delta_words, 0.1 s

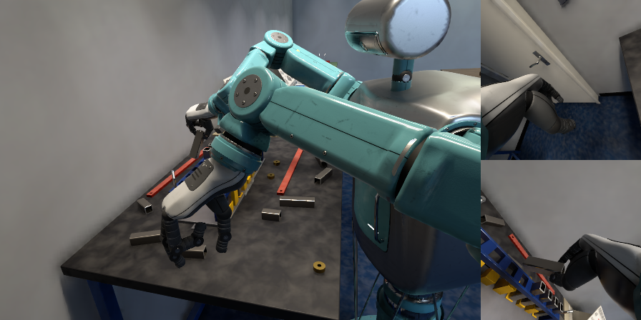R -151 292 916, -11 85 51, -89 -32 34, 10, tips 15 29 124, 15 63 125, 7 45 63. L -80 280 344, 0 100 0, 92 0 38, 28, tips 15 -17 125, 15 -76 126, 6 -44 74. Base. Camera 502, -3 39 92, 100 8 0

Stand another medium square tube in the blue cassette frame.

R down 17 near 2 tipaway 0 close 10t504530488i506472487m500500500 L right 0t500501500i500500500m500500500
